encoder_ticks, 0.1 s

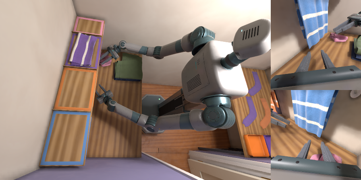R joints 15 20 6 68 77 -49 -72, 723 -344 102, 75 49 -44, 55 -83 0, 45. L joints 26 3 -31 60 71 -30 -63, 731 -77 93, 56 -72 -41, -79 -62 0, 45. Torso joints 940. Base. Camera 577 339 1202, -16 -35 -92, -98 -1 17
2214,2276,2114,2824,2919,1493,1228,45,2343,2080,1690,2729,2854,1711,1332,45,940,0,0,2048

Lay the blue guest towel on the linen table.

2238,2272,2110,2788,2923,1494,1212,45,2364,2068,1695,2687,2885,1712,1294,45,940,0,0,2048
